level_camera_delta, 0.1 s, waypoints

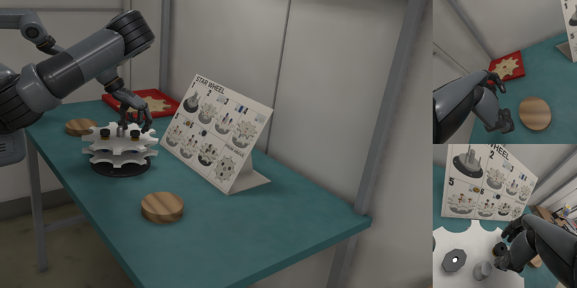R -217 531 1262, 0 100 -2, 100 0 -9, 45, tips 17 16 124, 26 77 124, 6 77 124, -13 40 66. L -516 472 1538, 12 99 -7, -53 1 -85, 21, tips 17 -21 107, 26 -72 109, 6 -44 75, -13 -41 66. Base. Camera 1539, 4 41 91, 100 -9 0

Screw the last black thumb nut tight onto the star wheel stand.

R499498498500425501499t500501500i500500500m500500500r500500500 L501499498501500500501t500501500i500499500m500500500r500500499 B500500499
